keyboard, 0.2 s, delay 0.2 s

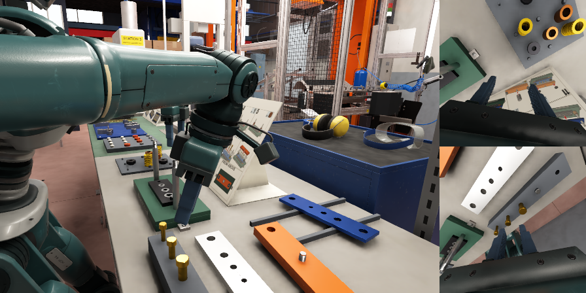R -49 205 395, -30 95 5, -12 1 -99, 27. L -146 226 928, 0 100 0, 32 0 95, 67. Base. Camera 337, 0 25 97, 100 -1 0

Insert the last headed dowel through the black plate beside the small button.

R> d7 f22 s23 e8
